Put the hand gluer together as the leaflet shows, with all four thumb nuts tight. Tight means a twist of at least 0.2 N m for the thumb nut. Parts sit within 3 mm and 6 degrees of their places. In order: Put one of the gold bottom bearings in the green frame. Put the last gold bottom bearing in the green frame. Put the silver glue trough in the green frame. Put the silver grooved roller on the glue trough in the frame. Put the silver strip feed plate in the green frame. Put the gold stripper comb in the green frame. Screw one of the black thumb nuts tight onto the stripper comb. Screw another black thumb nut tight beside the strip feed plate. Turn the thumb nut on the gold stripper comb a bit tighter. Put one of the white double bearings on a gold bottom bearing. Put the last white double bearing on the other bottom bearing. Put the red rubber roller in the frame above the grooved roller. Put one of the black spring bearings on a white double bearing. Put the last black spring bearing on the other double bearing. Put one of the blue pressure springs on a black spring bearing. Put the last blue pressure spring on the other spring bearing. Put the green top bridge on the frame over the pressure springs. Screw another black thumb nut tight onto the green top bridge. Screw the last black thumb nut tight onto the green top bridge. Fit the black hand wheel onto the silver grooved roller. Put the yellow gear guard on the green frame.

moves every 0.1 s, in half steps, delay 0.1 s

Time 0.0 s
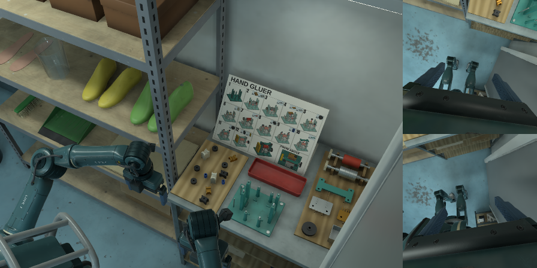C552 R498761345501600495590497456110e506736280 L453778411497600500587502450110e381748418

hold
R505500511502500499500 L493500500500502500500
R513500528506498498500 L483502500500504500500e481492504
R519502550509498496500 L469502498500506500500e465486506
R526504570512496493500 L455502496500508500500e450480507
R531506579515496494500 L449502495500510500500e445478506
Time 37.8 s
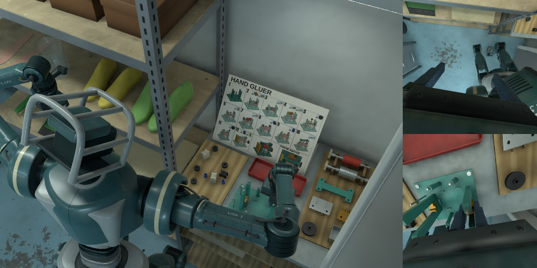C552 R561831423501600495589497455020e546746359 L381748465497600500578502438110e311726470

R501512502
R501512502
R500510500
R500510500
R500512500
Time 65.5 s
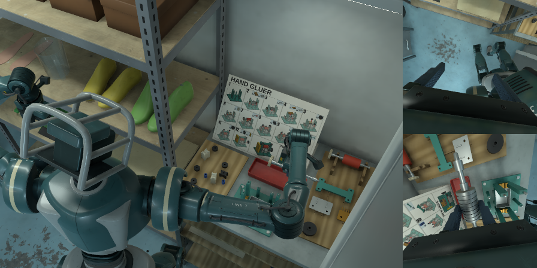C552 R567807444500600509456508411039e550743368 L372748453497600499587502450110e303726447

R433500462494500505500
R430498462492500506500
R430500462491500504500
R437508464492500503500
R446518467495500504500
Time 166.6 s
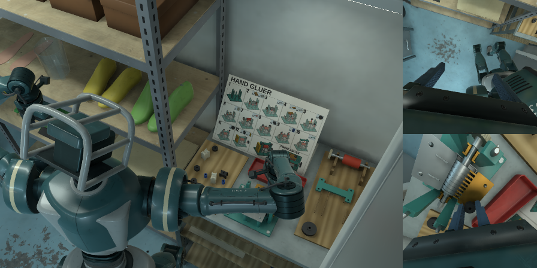C552 R560834445505600504477497597025e551737380 L372748453497600499587502450110e303726447

R500500500500578500500
R500500500500578500500
R500500500502580499500
R500500500502580499500
R500500500500580500500
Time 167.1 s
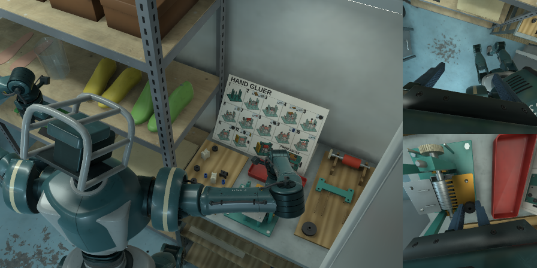C552 R562834444506600500549497587025e551737381 L372748453497600499587502450110e303726447

R500500500501580502500
R500500500501564502500
R500500500500534500500
hold
hold
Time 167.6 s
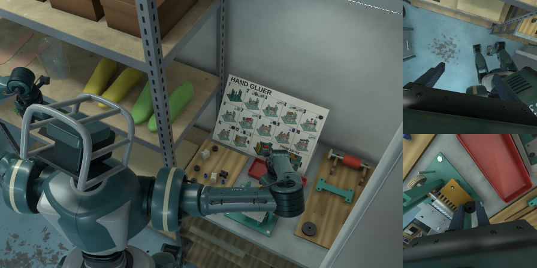C552 R562834442505600498582497557025e551737381 L372748453497600499587502450110e303726447

R500500500500500500515e499490508
R500500500500500500514
hold
hold
hold
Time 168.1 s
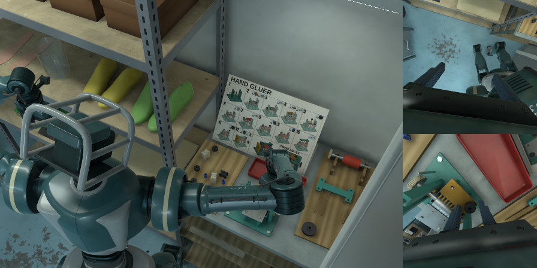C552 R562834442506600498582497557039e551735382 L372748453497600499587502450110e303726447

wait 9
R500500500500500500496
hold
R500500500500500500496
hold
R500500500500500500496
hold
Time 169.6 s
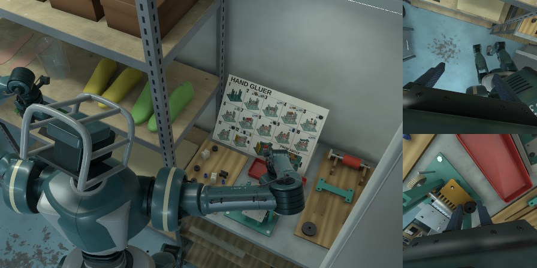C552 R562834442506600498582497557028e551735382 L372748453497600499587502450110e303726447

R500500500500500500496
hold
R500500500500500500496
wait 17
R500500500500500500515
hold
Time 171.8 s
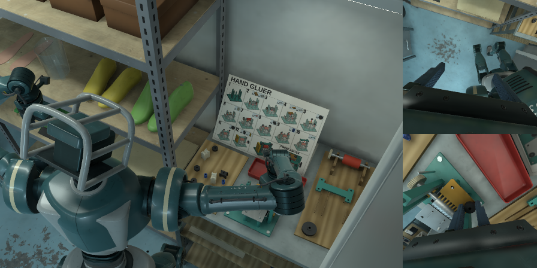C552 R562834442505600498582497557028e551735382 L372748453497600499587502450110e303726447

hold
hold
hold
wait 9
R500500500500488500500
R500500500500464500500
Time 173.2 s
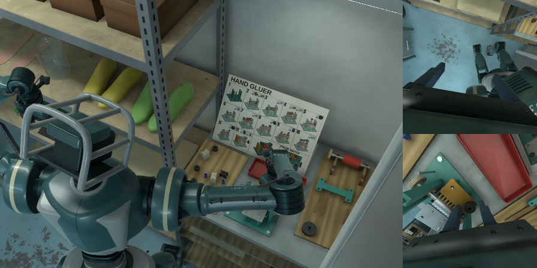C552 R562834442506600498580497560040e551735382 L372748453497600499587502450110e303726447

R500500500500446500500
R500500500498440501500
R500500500498438501500
R500500500500438500500
R500500500500438500500
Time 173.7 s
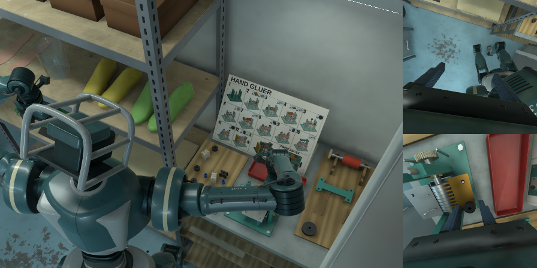C552 R561834444506600500536498593040e551736381 L372748453497600499587502450110e303726447

R500500500500440500500
R500500500498440501500
R500500500498438501500
R500500503501438502500
R501500502501440502500
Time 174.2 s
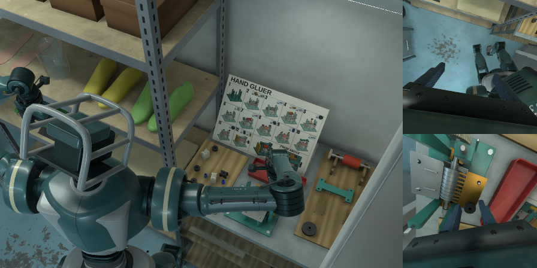C552 R560834445504600503479498598040e551736381 L372748453497600499587502450110e303726447

R500500500498440501500
R500500500498438501500
R500500500500438500500
R502500499500438500500
R502500499500438500500
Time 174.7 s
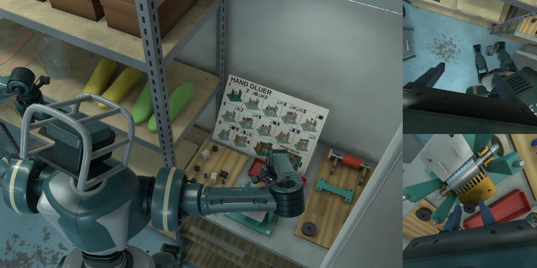C552 R558834445501600504429498570040e551737381 L372748453497600499587502450110e303726447

R500500500498440501500
R500500500498440501500
R500500500500438500500
R499500498500438500500
R499500498500438500500
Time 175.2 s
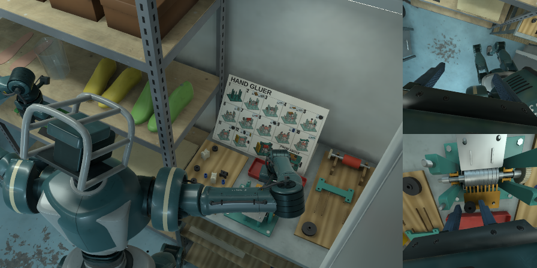C552 R556834444499600503401498514040e551737380 L372748453497600499587502450110e303726447

R500500500498440501500
R501500502498440501500
R501500502501438502500
R500500500501438502500
R499500498498438501500
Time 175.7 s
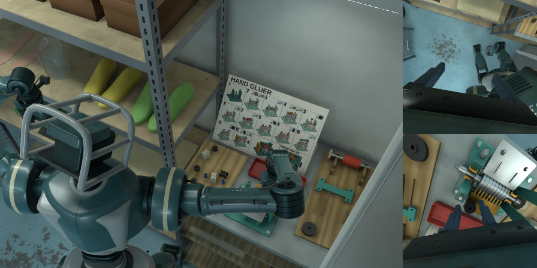C552 R555834442497600502407497462040e551737380 L372748453497600499587502450110e303726447

R499500498498452501500
R500500500500474500500
hold
R500500500
hold
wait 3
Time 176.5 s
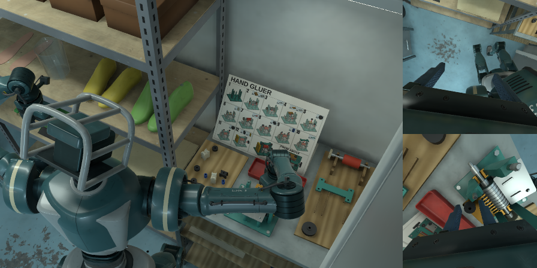C552 R555834441496600500418497442040e551738380 L372748453497600499587502450110e303726447

R500500500500500500496
hold
R500500500500500500496
hold
R500500500500500500496
hold
